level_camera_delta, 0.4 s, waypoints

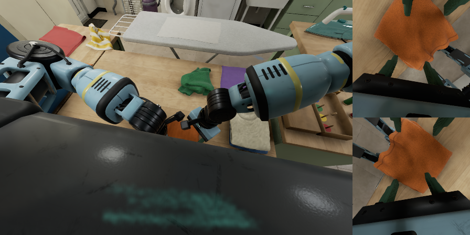R 71 471 162, -24 97 -6, -57 -9 82, 70. L -43 471 132, 13 99 1, 32 -3 -95, 69. Base. Head 11 63. Camera 1323, 0 89 46, 100 0 0

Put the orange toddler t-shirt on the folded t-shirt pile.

R509483492494551500501 L495483513502533495501 B500500500 E501500
